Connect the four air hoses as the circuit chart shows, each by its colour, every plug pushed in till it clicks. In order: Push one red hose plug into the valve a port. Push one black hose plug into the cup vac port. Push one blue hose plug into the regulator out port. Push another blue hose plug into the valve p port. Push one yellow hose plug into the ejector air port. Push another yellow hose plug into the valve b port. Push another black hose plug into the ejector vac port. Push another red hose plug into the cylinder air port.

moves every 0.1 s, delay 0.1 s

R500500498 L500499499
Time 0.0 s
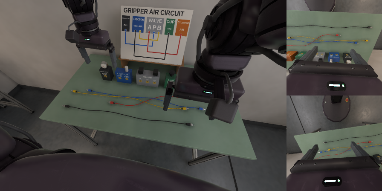C553 R529570286500600500403500523110e598501256 L455576345500600500403500523110e410497284 E513553

R501497498 L500497498
R501491499e500492501 L501491498e502492502
R500483499e500483501 L501483498e502483502
R500477498e499479501 L500477499e503478502
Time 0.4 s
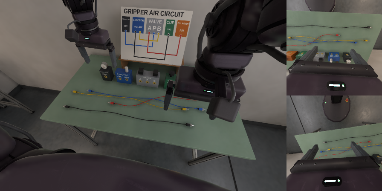C553 R529570286500600500403500523110e598502255 L455575345500600500403500523110e410498283 E513553

R501475498e499478500 L500474498e503478501
R500476499e499479500 L501475498e503478501
R500478499e499480500 L501478499e503479502
R501480498e500481501 L500480499e502480502
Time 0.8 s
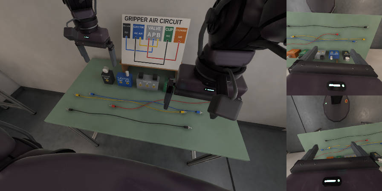C553 R529568286500600500403500523110e598501255 L455574345500600500403500523110e410498283 E513553

R501480498e500481501 L500480499e502480502
R500481499e500481501 L501480499e502481502
R500483499e500482502 L501483498e501482503
R500490498e501486503 L500489498e500486504
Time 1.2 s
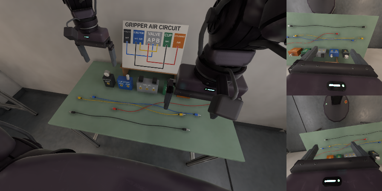C553 R529568286500600500403500523110e598501255 L455574345500600500403500523110e410497283 E513553

hold
hold
R501499499
hold
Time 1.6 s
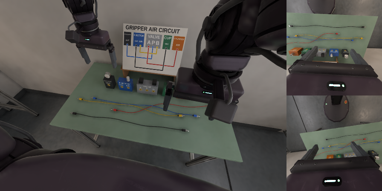C553 R529570286500600500403500523110e598501256 L455576345500600500403500523110e410497284 E513553

hold
L501499498 B502503501
B508511502
B517524504
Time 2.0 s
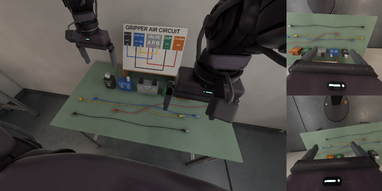C553 R529570286500600500403500523110e598501256 L455575345500600500403500523110e410497284 E513553

B525535507
B529542509
B530544509
B528541508
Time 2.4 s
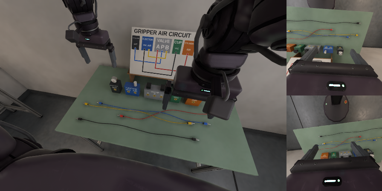C553 R529570287500600500403500523110e599501254 L454576346500600500403500523110e412497282 E513553

B522532507
B514520504
hold
hold
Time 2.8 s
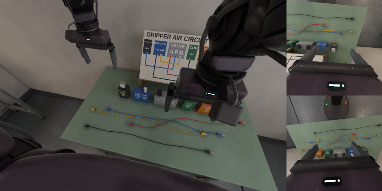C554 R531570284501600499403501523110e601501252 L456576343501600500403501523110e412497281 E514553

hold
hold
hold
hold
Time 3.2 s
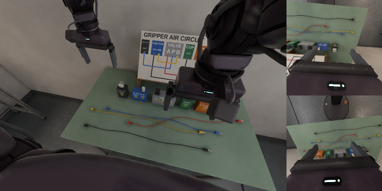C553 R529570286500600500403500523110e597501257 L455575345500600500403500523110e409497285 E513553

hold
hold
hold
hold
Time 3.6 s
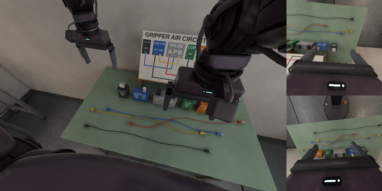C553 R529570286500600500403500523110e598501255 L455576345500600500403500523110e410497283 E514553

E497501
E482504
E460508
E446511
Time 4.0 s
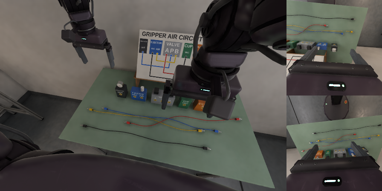C554 R527570287500600500402500519110e597501260 L450576343500600500402500519110e408497280 E511553

E452509
hold
L501499498
hold
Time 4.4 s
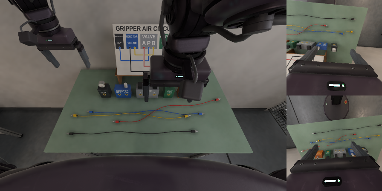C556 R516569292500600500400500500110e589500278 L430575332500600500400500500110e400496263 E500555

hold
hold
hold
hold
hold
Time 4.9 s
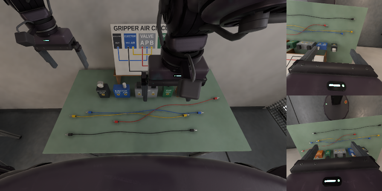C556 R515569292500600500400500500110e589500278 L429575332500600500400500500110e400496262 E500556

L499499498
L495500497500500499500
L490501496500499498500
L486502494501499498500
L483503492501499498500e490504489
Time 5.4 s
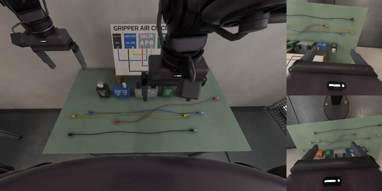C556 R515569292500600500400500500110e589500278 L427575331502600500400502499110e398497261 E500556

L480504490501499497500e489504487
L479506488501500495500e486508486
L479509487500500494500e483511485
L480513485500500494500e482514485
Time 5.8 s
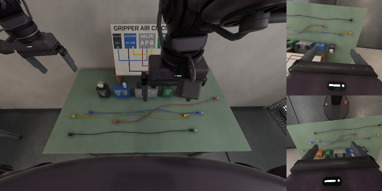C556 R515569292500600500400500500110e589500278 L418577328507600501400507498110e391500254 E500556

L482516483501501493500e480517482
L485520482501502491500e479521481
L489523481501502490500e480525482
L493527481501502489500e480529483
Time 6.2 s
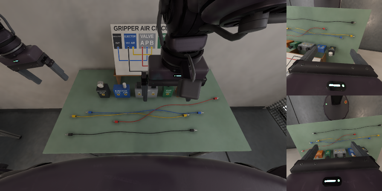C556 R515569292500600500400500500110e589500278 L410585321519598502402519500110e382508245 E500556

L499530483501503488500e481533485
L504533485502503488500e483536488
L509535487502502488500e485541492
L514537490501502488500e486544495
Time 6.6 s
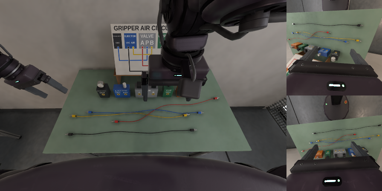C556 R516569292500600500400500500110e590500279 L408599314537593503407537504110e374523237 E500556

L518539493501502489500e491545502
L524540495500503490500e493544506
L531540496499504490500e496547512
L538539496499506491500e498548516
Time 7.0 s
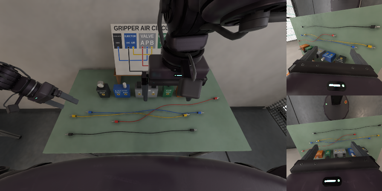C556 R516569292500600500400500500110e590500279 L416616312553585502416553508110e369542236 E500556

L544538496500508493500e503547521
L553536497500511494500e508545527
L556534494499513495500e512539533
L556529493501516497500e515532536
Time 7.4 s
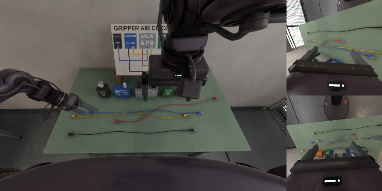C556 R516569292500600500400500500110e590500279 L435634310563577494424563517110e370563245 E500556

L556526490502518499500e518526539
L554524488502519501500e522521541
L549522486503520503500e525515543
L543520484504521504500e527509543
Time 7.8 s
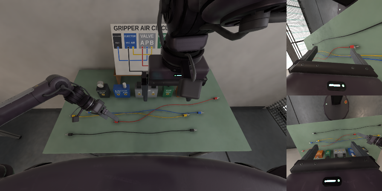C556 R516569292500600500400500500110e589500278 L460646307561576478434564538110e378575262 E500556

L535519485505522506500e528503542
L528519486507522508500e530497541
L519518488508522510500e532493539
L510517491508522511500e532489536
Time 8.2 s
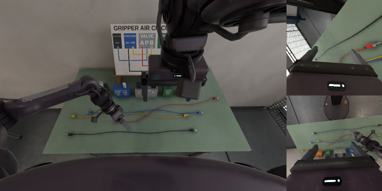C556 R515569292500600500400500500110e589500278 L476656300544583466446555563110e390576280 E500556

L503516496508521511500e532485533
L496514500509520512500e531482529
L490513505510519513500e530481525
L486510509510518513500e530480522
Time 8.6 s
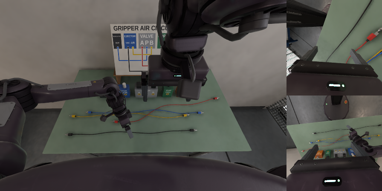C556 R515569292500600500400500500110e589500278 L477663299517593467462538585110e403570295 E500556

L483507512509517513500e529479519
L480505515509515513500e528480516
L479502518509513512500e524482512
L480499519508512511500e523482510
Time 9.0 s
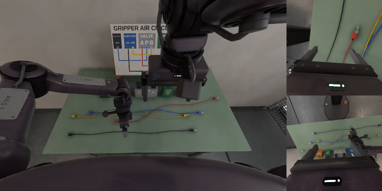C556 R515569292500600500400500500110e589500278 L469667304491597479480519596110e415561303 E500556

L482498518507511510500e521484508
L483497517507509509500e518486506
L485496515506507508500e514490504
L489495512505506506500e512491503
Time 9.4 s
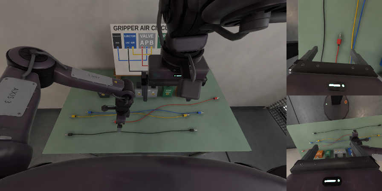C556 R515569292500600500400500500110e589500278 L461667313473596493495506600110e424553306 E500556

L492496509504505504500e508493502
L494498505502503503500e507496501
L497499501
hold
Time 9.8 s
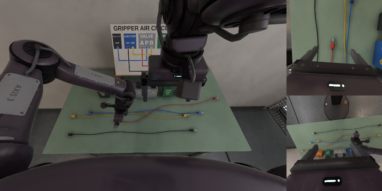C556 R515569292500600500400500500110e589500278 L457666318466594501502500600110e427550307 E500556

L500499499
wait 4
L499499498
hold
hold
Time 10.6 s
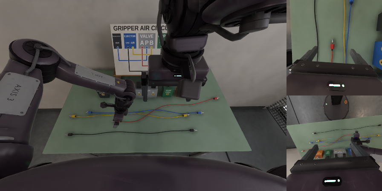C556 R515569292500600500400500500110e589500278 L457665317466594501502500600110e427550307 E500556

hold
R502504499500503500500
R504508499500508499494e502500498 L500499499500500500497
R508515500499515499500e505498494
R511520501498522499488e508498492 L500499499500500500494
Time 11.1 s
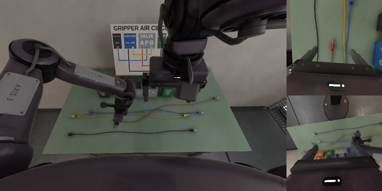C556 R516571292501600500400501505110e589500278 L457665318466594500502500600110e427550307 E500556

R514525501498529499500e509499492
R515528502498534499493e510500492 L500500499500500500496
R514528501497536500500e511508499
R513526501498536501495e514516506 L500500499501500500495
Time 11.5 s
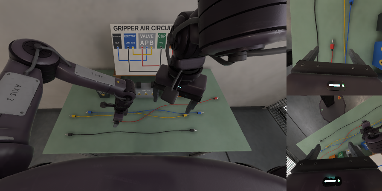C556 R522582293501600496411503546093e593499274 L457665318466594500502500600100e427550307 E500556

R513525502498536501500e516520507 L500499499
R513525501497536501495e517521505 L500499499500500500495
R512524501498536502500
R511522501499536502496 L500499499500500500495
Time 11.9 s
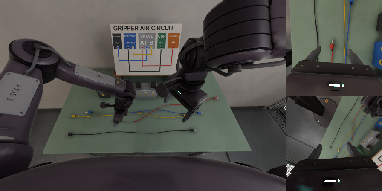C556 R528594294496600491449506586083e600507276 L457665317466594501502500600090e427550307 E500556

R510522502499536502500
R510522502499536502495 L500499498500500500493
R510522503500536503500e518520493
R510521503500536503496e517519491 L499499499500500500494
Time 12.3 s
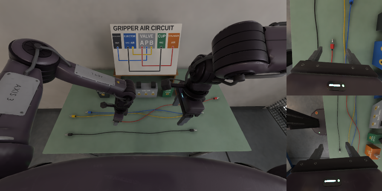C556 R533604296489599493503507600074e609518275 L457665317466594501502500600078e427550307 E500556

R510521503501536503500e514520491
R511521503502536502496e514519491 L499500499500500500492
R511520503502536502500e512518491
R511521504502536502495e510517493 L499500499500500500493
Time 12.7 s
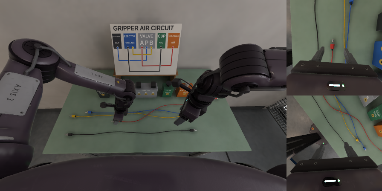C556 R538614298483599503555507583066e616527270 L457665317466594501502500600064e427550307 E500556

R511521504503536502500e508518495
R511520504503536501496e506524500 L499499499501500500494
R512520503503536500500e504528504
R512521503504536500496 L499500499500500500495
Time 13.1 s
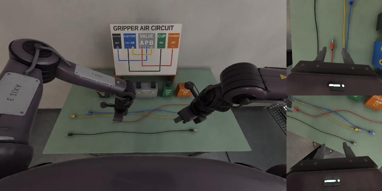C556 R543624300485598515591507541057e620536268 L457665317466594501502500600051e427550307 E500556

R512522503504536499500
R513521503503536499495 L499499499500500500494
R514522503503537498500
R514523502503536498495 L499500499500499500496
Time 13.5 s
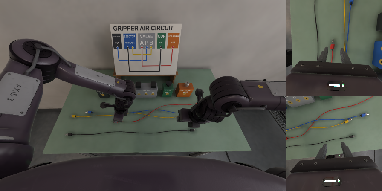C556 R549634302497597525599506487048e619543273 L456665317466594501502500600040e427550307 E500556

R514523501502536498500e481507527 L499500499
R515523501501537497495e478507528 L499499499500500500496
R516524501501536497500e479510526 L499499499
R516526500501536497494 L499500499500500500497
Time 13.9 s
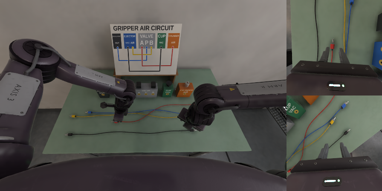C556 R556645303515596524577504436038e611546284 L457665317466594501502500600032e427550307 E500556

R517527500500536497500
R517527499500535496496
R515525498499531497500
R513522499499525498500 L500499499500500500497
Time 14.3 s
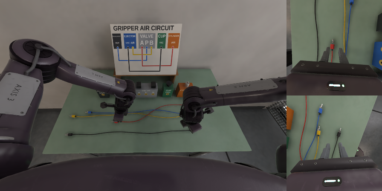C556 R564657304531595512532501405028e605553291 L457665317466594501502500600029e427550307 E500556

R509516499500518499500 L500499498500500500507
R505509499500510499500
R502503499500504500500
R500500499500501500503
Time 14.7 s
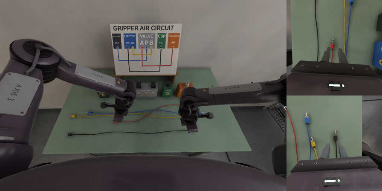C556 R568665303534594501504500400028e603558291 L457665317465594501502500600026e427550307 E500556

hold
hold
hold
R499499499500500500503
